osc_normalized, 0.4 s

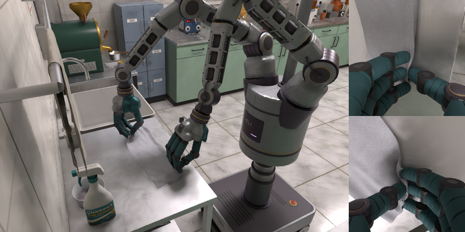R 770 -317 890, 0 0 -100, 79 -61 0, 0, tips 0 -15 231, 37 2 233, 0 13 235, -37 2 232. L 648 65 902, 42 1 -91, -91 -1 -42, 0, tips 0 16 230, 37 -5 233, 0 -11 235, -37 -3 232. Camera 1034 856 1695, -36 -78 -52, -91 42 0

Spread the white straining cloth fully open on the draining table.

[-0.005, 0.003, 0.059, 0.000, 0.000, 0.000, 1.00, 0.000, 0.000, 0.000, 0.000, 0.000, 0.000, 0.000, 0.000, 0.000, 0.000, 0.000, 0.000, 0.000, 0.000, 0.000, 0.000, 0.000, 0.000, 1.00, 0.000, 0.000, 0.000, 0.000, 0.000, 0.000, 0.000, 0.000, 0.000, 0.000, 0.000, 0.000]
